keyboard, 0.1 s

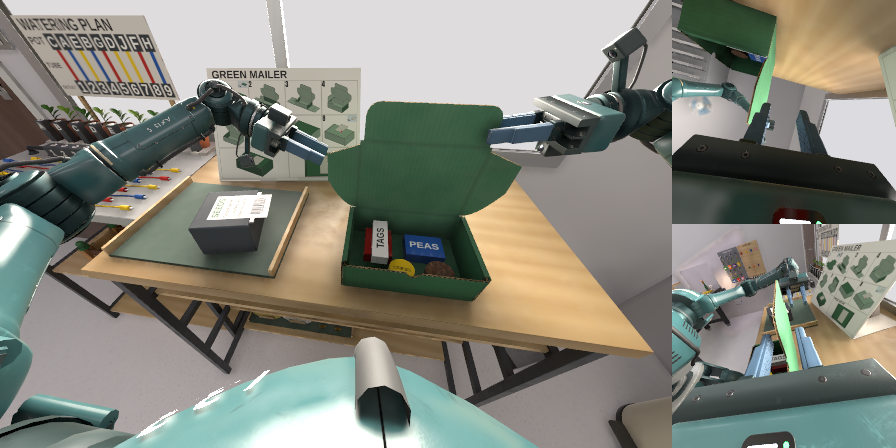R 240 130 350, -98 18 13, 14 2 99, 32. L -33 206 434, 90 41 -15, 14 4 99, 37. Base. Head 8 43. Camera 370, 0 68 73, 100 0 0

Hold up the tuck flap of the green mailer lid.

R> a12 f2 w2
